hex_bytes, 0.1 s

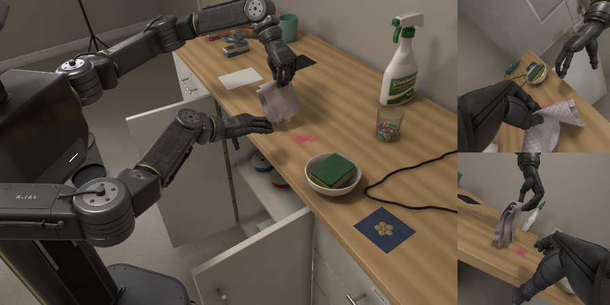R -16 609 786, 39 88 28, 86 -45 23, 81, tips 13 -10 103, 18 89 104, 3 90 105, -11 90 102, -24 88 86. L 74 533 910, 2 100 -3, -45 4 89, 0, tips 12 -28 105, 19 -40 105, 4 -42 105, -10 -38 102, -24 -40 92. Camera 1562, -8 64 76, 99 13 0

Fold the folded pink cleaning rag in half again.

8008008008008008000008008008008008008008008008008008008008008008007FE84A85D800800800FFF800800800800800800800800800800800800800800800
